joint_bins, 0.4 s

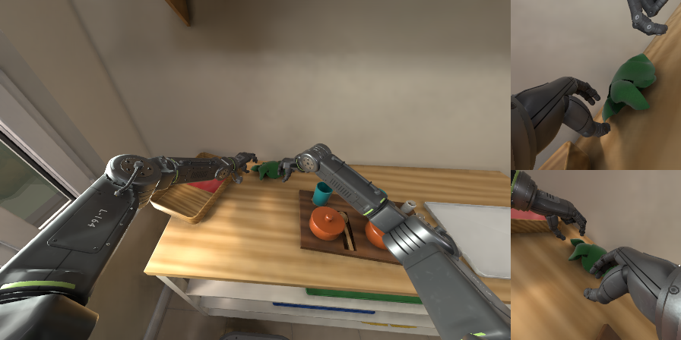R joints 58 26 -56 82 49 -62 36, 635 -68 939, -4 25 -97, 97 23 2, 26, tips 12 20 104, 20 58 105, 5 58 105, -8 34 55, -18 33 50. L joints 85 19 -126 56 101 12 7, 730 66 903, 43 -30 -85, -70 49 -53, 43, tips 12 -11 104, 20 -67 105, 5 -67 105, -8 -33 55, -18 -33 50. Torso joints 740. Base. Head 4 42. Camera 139 6 1417, 74 5 -67, 7 -100 0

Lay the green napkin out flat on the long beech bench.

128 128 128 128 128 128 128 83 128 128 128 128 128 128 128 128 128 128 128 128 128 128 128 120 114 122 105 95 133 170 171 128 133 128 128 124 128 128 123 128 128 128 128 128 128 128 128 128 128 128 128 128
